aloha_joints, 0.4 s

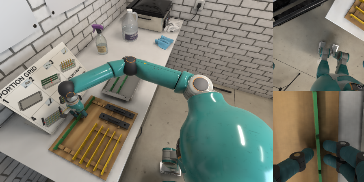R joints 116 49 -75 65 88 -88 60, 667 -159 35, 9 -2 -100, 95 -30 9, 13, tips 0 -16 145, 12 15 146, -12 15 146. L joints 168 85 -87 105 -46 115 -15, 367 236 355, 0 0 -100, 19 -98 0, 126, tips 0 75 145, 12 -74 147, -12 -74 147. Torso joints 332. Base. Camera 332 183 730, 5 -62 -79, -99 -10 2
[2.926, 1.478, -1.527, 1.837, -0.798, 2.006, -0.261, 1.00, 0.000, 0.075, 0.145, 0.012, -0.074, 0.147, -0.012, -0.074, 0.147, 2.017, 0.847, -1.301, 1.139, 1.533, -1.529, 1.049, 0.10, 0.000, -0.016, 0.145, 0.012, 0.015, 0.146, -0.012, 0.015, 0.146, 0.332, 0.000, 0.000, 0.000]

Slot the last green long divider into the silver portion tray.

[2.927, 1.477, -1.527, 1.837, -0.797, 2.006, -0.261, 1.00, 0.000, 0.075, 0.145, 0.012, -0.074, 0.147, -0.012, -0.074, 0.147, 2.017, 0.848, -1.301, 1.139, 1.533, -1.529, 1.049, 0.00, 0.000, -0.009, 0.145, 0.012, 0.007, 0.146, -0.012, 0.007, 0.146, 0.332, 0.000, 0.000, 0.000]
